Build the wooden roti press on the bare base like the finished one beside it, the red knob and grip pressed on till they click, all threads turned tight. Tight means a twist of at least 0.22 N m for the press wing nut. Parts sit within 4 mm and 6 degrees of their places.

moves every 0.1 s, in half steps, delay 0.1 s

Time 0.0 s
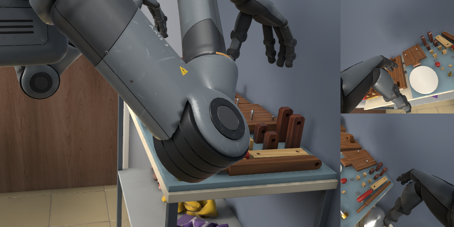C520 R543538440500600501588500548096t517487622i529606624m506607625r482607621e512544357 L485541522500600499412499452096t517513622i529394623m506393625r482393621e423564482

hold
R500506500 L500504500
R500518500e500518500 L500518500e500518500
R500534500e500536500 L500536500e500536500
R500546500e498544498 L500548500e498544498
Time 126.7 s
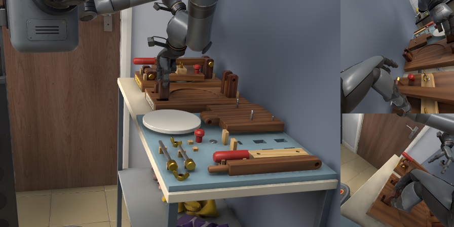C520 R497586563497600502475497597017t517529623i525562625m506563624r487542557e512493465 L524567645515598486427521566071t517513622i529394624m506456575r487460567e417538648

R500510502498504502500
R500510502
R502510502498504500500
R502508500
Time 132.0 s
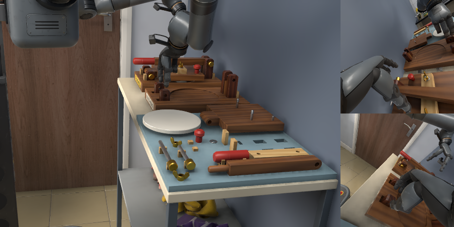C520 R498585564495600501479498598031t517523624i526571624m506571625r487540566e512490467 L524567645515598486428521566071t517513622i529394624m506456575r487460567e417536648

R500464500e500462500 Le499476494
R500460500e500460500 Le499474494
R498460500e500460500 L500500500e501474492
R498458500e500458500 Le501472492
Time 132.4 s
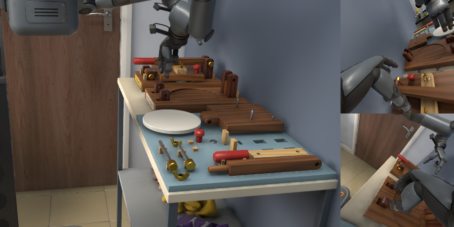C520 R498577564495600501479498598031t517523624i526571624m506571625r487540566e512482467 L524567645515598486427521566071t517513622i529394624m506456575r487460567e416530646

R500458500e500458500 Le501472492
R500460500e500460500 Le503472491
R500464500e500464500 Le503474491
R500468498e500468500 L500498502e503476493
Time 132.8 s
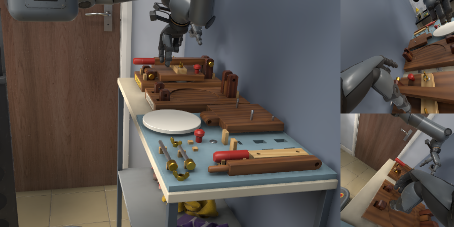C520 R498567564495600501479498598031t517523624i526571624m506571625r487540566e512472467 L524567645515598485428521566071t517513622i529394624m506456575r487460567e417524644

R500472498e500472500 Le503480493
R500476500e500476500 Le501484496
R500484500e500484500 Le502488498
R500490500
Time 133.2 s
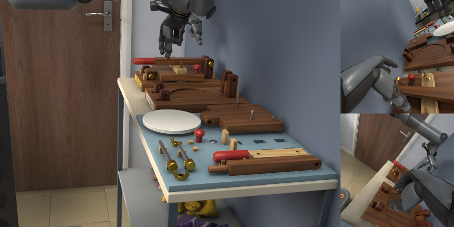C520 R498561564495600501479498598031t517523624i526571624m506571625r487540566e512466467 L524567645515598486428521566071t517513622i529394624m506456575r487460567e418520643

hold
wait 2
Ri500501500
Rt500495501i501506502m500495497
Rt500484502i502518503m500483486
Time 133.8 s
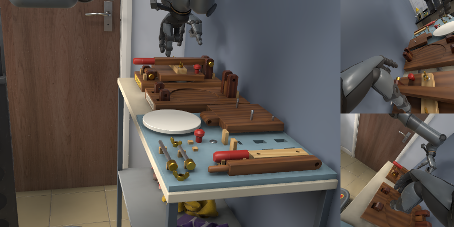C520 R498560564495600501479498598032t517523624i526571624m506571625r487540566e512465467 L524567645515598486428521566071t517513622i529394624m506456575r487460567e418519643

Rt500473500i502525501m500476469
Rt500470497i502527497m500480461
Rm500490466
hold
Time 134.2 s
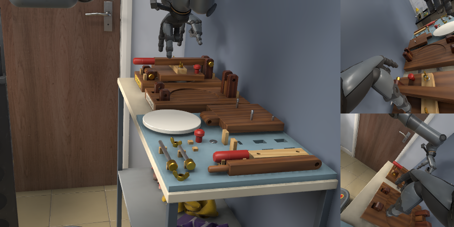C520 R498560564495600501479498598056t517499624i528596626m506547595r487540566e512465467 L524567645515598486428521566071t517513622i529394624m506456575r487460567e418519643

Rm500499492
hold
Rm500500499
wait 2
R509506482502502498500t500509502i499493501
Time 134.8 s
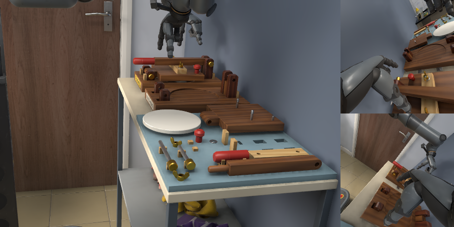C520 R498560564495600501479498598070t516488622i529605624m506544575r487540566e512465467 L524567646515598486428521566071t517513622i529394624m506456575r487460567e418519643

R520516462501502496500t500515502i499488501
R535526440501504494500t500517502i498485501
R548532419503506491500t500513500i499487500
R556540406502506489500t500511500i499488500
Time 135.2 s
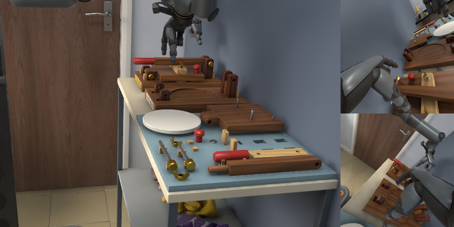C520 R502563557498600502481498598051t517501624i528593625m506544575r487540566e510467459 L524567646515598486428521566071t517513622i529394624m506456575r487460567e418519643

R558544397502508489500t500512500i499488500
R560544395502508488500t500514500i499488500
R560544395502508488500i499489500
R560546395502508488500i499495500
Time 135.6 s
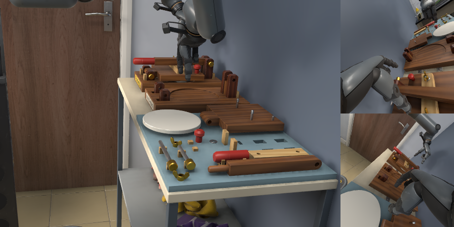C520 R515572536506600504486497599029t517515624i526578625m506544575r487540566e501474441 L524567645515598486428521566071t517513622i529394624m506456575r487460567e418519643

R560546395502506488500t500499500i500497500
R560546395502506488500t500501500
R558544397502508489500t500502499i499495499m500500499
R553542404502506489500t500502500i500499500
